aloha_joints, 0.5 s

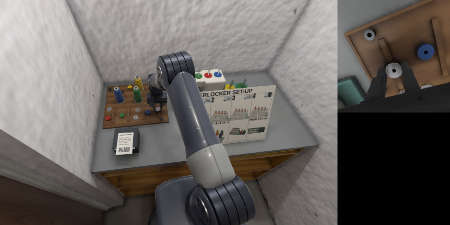R joints -13 71 60 0 49 17, 616 132 35, 0 0 -100, 7 100 0, 28. Torso joints 591. Base. Head -7 54. Camera 15 145 817, 58 -8 -81, -13 -99 0
[-0.231, 1.245, 1.040, 0.006, 0.853, 0.298, 0.26, 0.591, 0.000, 0.000, 0.000, -0.127, 0.942]

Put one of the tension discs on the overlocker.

[-0.177, 1.045, 1.078, 0.006, 1.017, 0.246, 0.00, 0.591, 0.000, 0.000, 0.000, -0.126, 0.941]
